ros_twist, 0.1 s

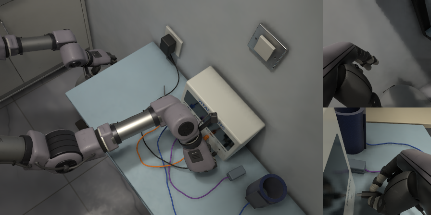R 629 -575 877, 48 0 -88, -36 -92 -19, 0, tips 15 37 124, 21 57 125, 5 45 63, -12 43 56, -28 40 51. L 595 -12 633, 0 0 -100, -100 0 0, 96, tips 15 12 123, 26 -105 124, 5 -106 125, -16 -106 122, -40 -102 103. Camera 270 -651 1855, 31 27 -91, 79 -61 9

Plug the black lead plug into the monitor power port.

right_twist: {linear: {x: 0.000, y: 0.000, z: 0.000}, angular: {x: 0.00, y: 0.00, z: 0.00}}
right_gripper: {position: 0.000}
right_thumb: {thumb_x: 0.000, thumb_y: 0.000, thumb_z: 0.000}
right_index: {index_x: 0.000, index_y: 0.000, index_z: 0.000}
right_middle: {middle_x: 0.000, middle_y: 0.000, middle_z: 0.000}
right_ring: {ring_x: 0.000, ring_y: 0.000, ring_z: 0.000}
right_little: {little_x: 0.000, little_y: 0.000, little_z: 0.000}
left_twist: {linear: {x: -0.001, y: 0.005, z: -0.024}, angular: {x: 0.00, y: 0.00, z: 0.00}}
left_gripper: {position: 0.096}
left_thumb: {thumb_x: 0.000, thumb_y: 0.000, thumb_z: 0.000}
left_index: {index_x: 0.000, index_y: 0.000, index_z: 0.000}
left_middle: {middle_x: 0.000, middle_y: 0.000, middle_z: 0.000}
left_ring: {ring_x: 0.000, ring_y: 0.000, ring_z: 0.000}
left_little: {little_x: 0.000, little_y: 0.000, little_z: 0.000}
